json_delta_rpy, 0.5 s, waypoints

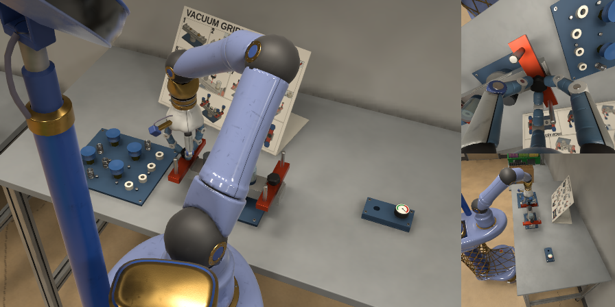R 472 98 133, 0 0 -100, 94 34 0, 22, tips 0 -18 146, 16 10 146, -16 10 146. Base. Camera -602 -137 1145, 73 9 -68, 13 -99 1

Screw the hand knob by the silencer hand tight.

{"arm": {"position": {"x": -0.1, "y": -0.6, "z": -0.3}, "rotation": {"roll": 0.0, "pitch": 0.0, "yaw": -57.6}, "grip": 0.05, "thumb": {"thumb_x": 0.0, "thumb_y": 10.6, "thumb_z": -4.7}, "index": {"index_x": -17.0, "index_y": -8.0, "index_z": -9.0}, "middle": {"middle_x": 13.7, "middle_y": -8.9, "middle_z": -7.8}}}
